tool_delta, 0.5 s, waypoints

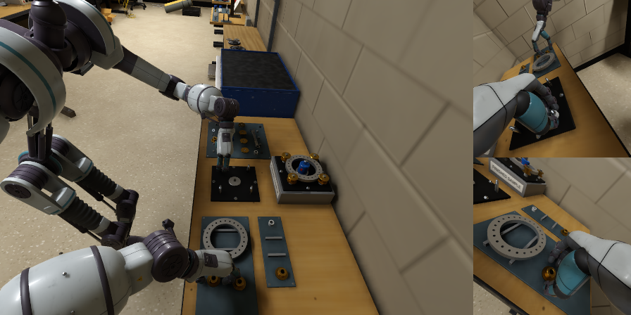R -7 724 274, -1 100 0, 99 1 17, 46, tips 21 25 153, 34 91 154, 9 91 154. L -8 711 736, -4 100 -2, -18 2 98, 9, tips 21 -42 153, 34 -73 155, 9 -69 153. Base. Camera 1554, 6 66 75, 100 -8 0

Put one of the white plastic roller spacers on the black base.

R500500500500500500501t500499500i500500500m500500500 L500500513500500500491t502490497i498508497m500502500 B500500500
